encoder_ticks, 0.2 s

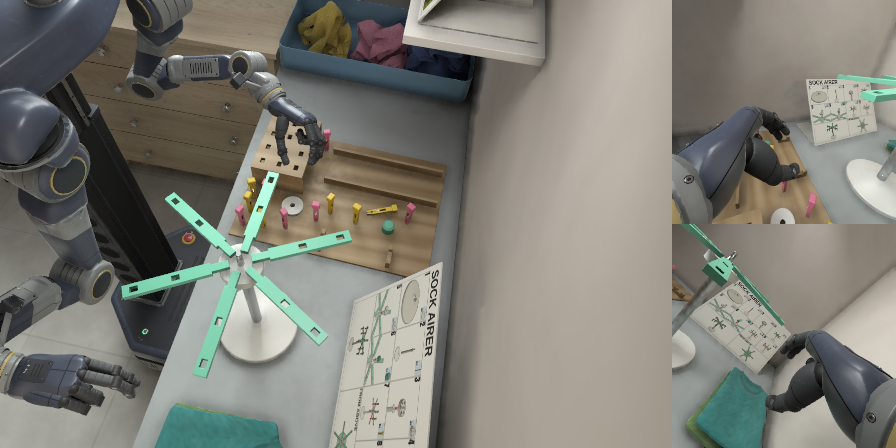R joints 105 18 -10 109 85 -108 -65, 255 -475 1047, 59 -2 -81, 79 21 57, 70, tips 15 4 125, 24 89 126, 6 89 125, -10 40 66, -21 39 60. L joints -22 -22 25 129 50 -50 5, 395 90 999, 26 -69 -67, -95 -5 -31, 47, tips 16 -16 124, 24 -78 126, 6 -78 125, -10 -40 66, -22 -39 59. Torso joints 628. Base. Camera 623 -575 1893, -10 50 -86, 97 25 3
3247,2251,1931,3287,3014,818,1307,70,15,4,125,24,89,126,6,89,125,-10,40,66,-21,39,60,1795,1802,2333,3512,2617,1478,2103,47,16,-16,124,24,-78,126,6,-78,125,-10,-40,66,-22,-39,59,628,0,0,2048

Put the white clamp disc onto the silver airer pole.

3247,2251,1931,3287,3014,818,1307,71,15,4,125,24,89,126,6,89,125,-10,41,66,-21,39,60,1770,1848,2373,3509,2596,1377,2051,47,16,-16,124,24,-78,126,6,-78,125,-10,-40,66,-21,-40,59,628,0,0,2048
